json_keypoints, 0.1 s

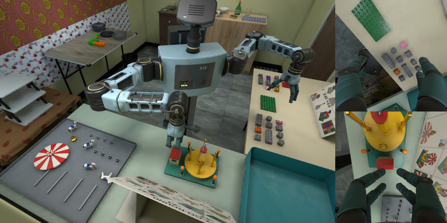R 395 -143 957, 2 -1 -100, 90 -43 2, 22, tips 19 -19 131, 19 19 131, -19 19 131, -19 -19 131. L 169 506 977, 0 -1 -100, 92 39 0, 112, tips 19 66 131, 19 -66 131, -19 -66 131, -19 66 131. Base. Camera 838 -254 1575, -72 12 -69, 16 99 1
{"right": {"points": [392.6, -142.1, 1076.7, 376.0, -134.1, 956.3, 413.7, -152.1, 957.1], "thumb": [18.7, -18.9, 130.6], "index": [18.6, 19.1, 130.8], "middle": [-18.6, 18.9, 130.8], "ring": [-18.6, -19.0, 131.1]}, "left": {"points": [168.8, 506.8, 1096.5, 229.8, 531.5, 976.5, 108.6, 479.8, 976.6], "thumb": [18.6, 66.0, 131.1], "index": [18.6, -66.1, 131.0], "middle": [-18.6, -66.1, 131.0], "ring": [-18.6, 66.1, 131.0]}, "base": [0.0, 0.0, 0.000]}

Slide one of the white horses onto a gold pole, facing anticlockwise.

{"right": {"points": [383.3, -212.0, 1076.1, 365.7, -205.3, 955.8, 404.1, -221.4, 956.5], "thumb": [18.7, -18.4, 130.6], "index": [18.6, 19.2, 130.7], "middle": [-18.6, 18.4, 130.8], "ring": [-18.6, -18.2, 131.0]}, "left": {"points": [168.7, 505.9, 1096.9, 229.7, 530.9, 977.0, 108.6, 479.3, 976.9], "thumb": [18.6, 66.1, 131.0]}, "base": [-0.1, -0.2, 0.000]}
